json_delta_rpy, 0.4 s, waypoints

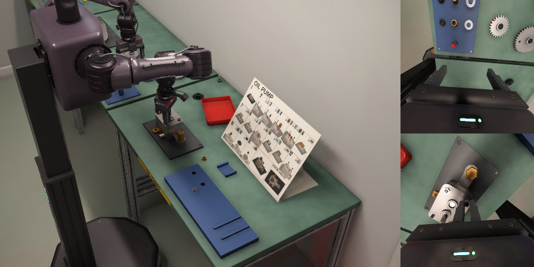R 365 -19 88, 0 0 -100, -77 -64 0, 12. L 371 355 171, 0 0 -100, 100 1 0, 98. Base. Camera -247 -1406 1256, 37 68 -63, 87 -49 0

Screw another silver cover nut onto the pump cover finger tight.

{"right": {"position": {"x": 0.8, "y": 0.1, "z": -2.6}, "rotation": {"roll": -0.1, "pitch": 0.0, "yaw": -54.5}, "grip": 0.00}, "left": {"position": {"x": 0.3, "y": -0.1, "z": 0.0}, "rotation": {"roll": 0.1, "pitch": 0.0, "yaw": 0.0}}, "base": {"forward": -0.2, "left": 0.0, "turn_left": 0.0}}
